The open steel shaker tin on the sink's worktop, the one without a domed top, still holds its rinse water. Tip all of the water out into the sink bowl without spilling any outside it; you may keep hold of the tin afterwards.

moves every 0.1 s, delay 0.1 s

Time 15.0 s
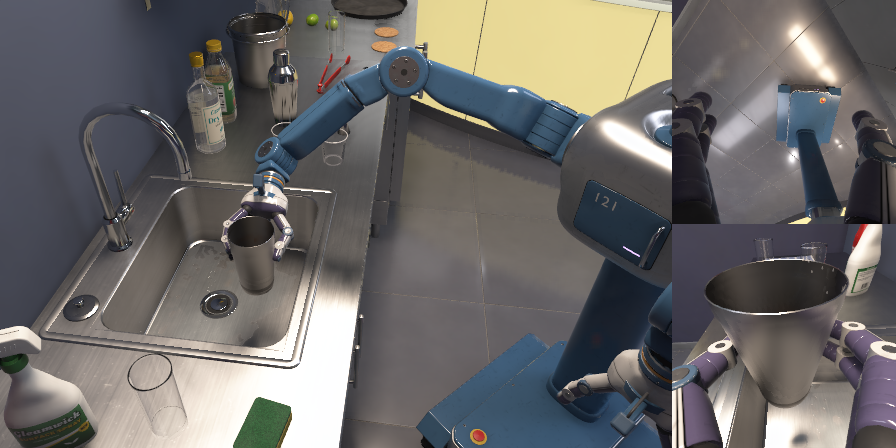C541 R455681437487526404401500514070t500454645i512541647m488540647e533621510 L581660333500600500440500580126t500575645i512426647m488426647e646574382

hold
hold
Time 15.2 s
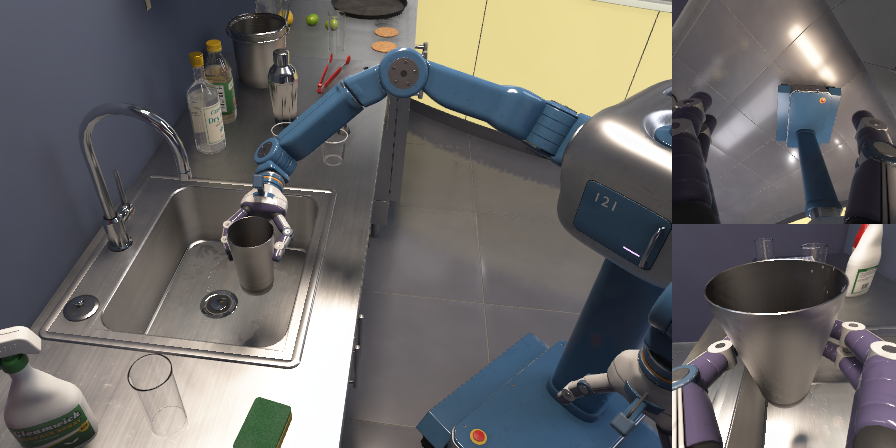C541 R455681437487525404401500513070t500454645i512541647m488540647e533621510 L581661333500600500440500580126t500575645i512426647m488426647e647574382

hold
hold
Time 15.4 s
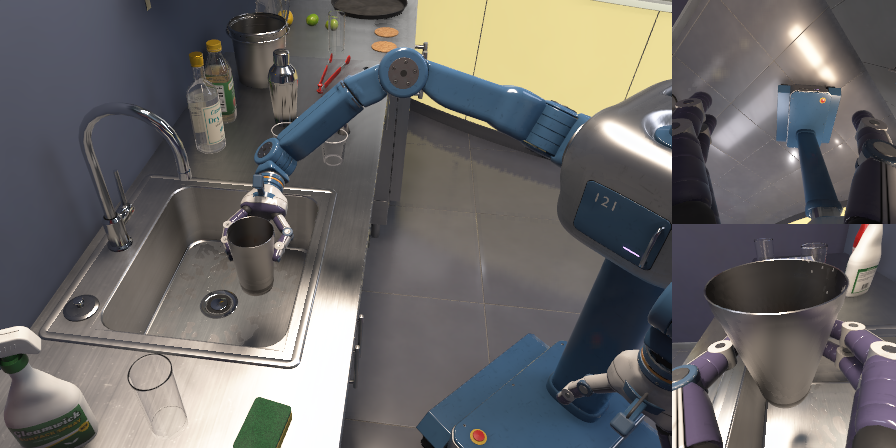C541 R455681437487525404401500513070t500454645i512541647m488540647e533621510 L581661333500600500440500580126t500575645i512426647m488426647e647574382

hold
hold
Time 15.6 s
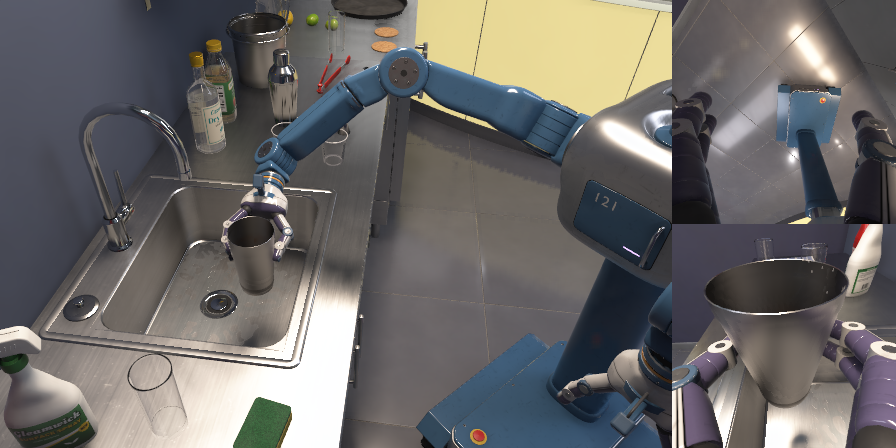C541 R455681437487525404401500513070t500454645i512541647m488540647e533621510 L581660333500600500440500580126t500575645i512426647m488426647e647574382

hold
hold
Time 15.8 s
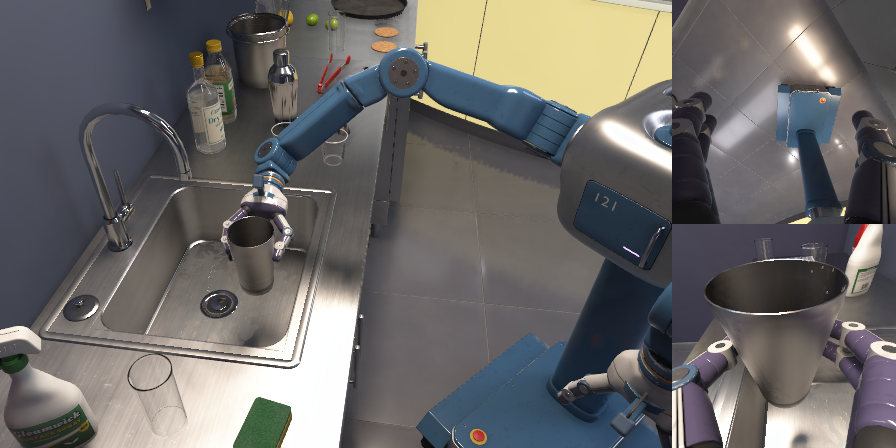C541 R455681437487525404401500513070t500454645i512541647m488540647e533621510 L581661333500600500440500580126t500575645i512426647m488426647e647574382

hold
hold
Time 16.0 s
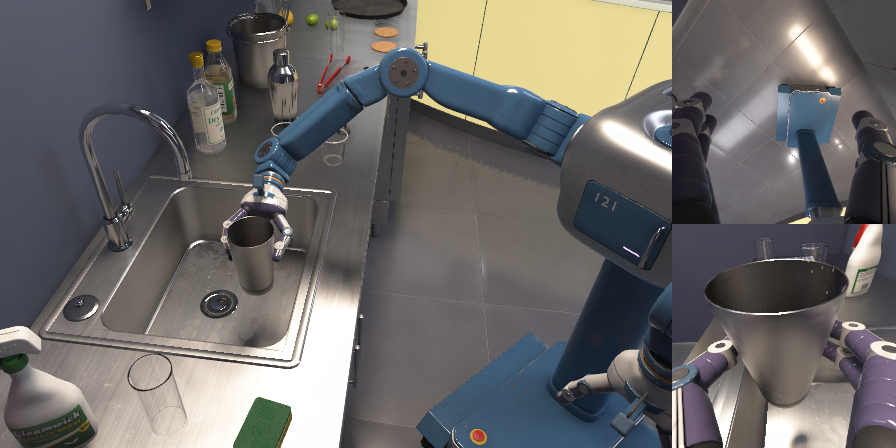C541 R455681437487525404401500513070t500454645i512541647m488540647e533621510 L581661333500600500440500580126t500575645i512426647m488426647e647574382

hold
hold
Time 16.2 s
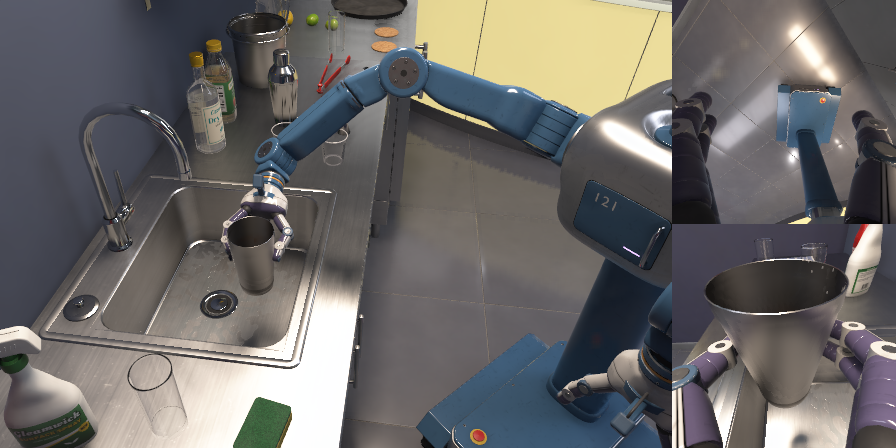C541 R455681437487525404401500513070t500454645i512541647m488540647e533621510 L581661333500600500440500580126t500575645i512426647m488426647e647574382

hold
hold
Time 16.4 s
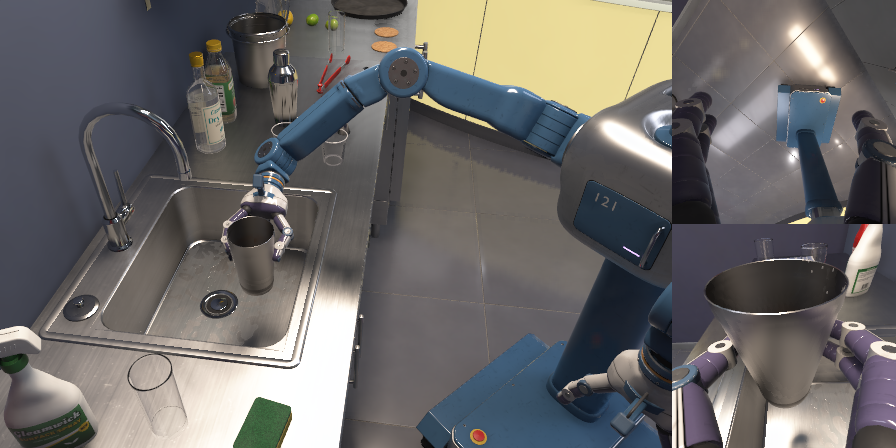C541 R455681437487525404401500513070t500454645i512541647m488540647e533621510 L581661333500600500440500580126t500575645i512426647m488426647e647574382

done
